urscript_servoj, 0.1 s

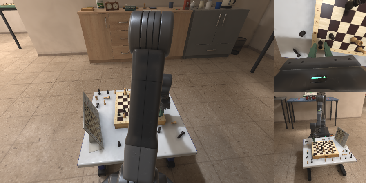R joints 9 34 98 0 48 60, 480 -130 481, 0 0 -100, 93 36 0, 25. Torso joints 20. Base. Camera -82 0 1075, 79 1 -61, 1 -100 0
servoj([0.1529, 0.5972, 1.7100, 0.0018, 0.8322, 1.0533])
rq_move(197)
set_torso([0.020])
set_base([0.000, 0.000, 0.0000])

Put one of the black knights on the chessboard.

servoj([0.1531, 0.5744, 1.6998, 0.0017, 0.8644, 1.0532])
